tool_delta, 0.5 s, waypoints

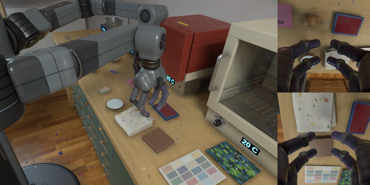R 62 454 577, 5 100 5, 80 -7 60, 34, tips 22 -27 176, 22 26 176, -22 26 176, -22 -26 176. L 55 430 752, 1 99 -10, 59 -9 -80, 20, tips 22 23 174, 22 -17 173, -22 -17 173, -22 17 173. Camera 568, 3 56 83, 100 -5 0

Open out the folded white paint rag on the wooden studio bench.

R515511534498500507501t500500500i500501500m500501500r500499500 L512515518498501490514t500504502i500490503m500490503r500510503
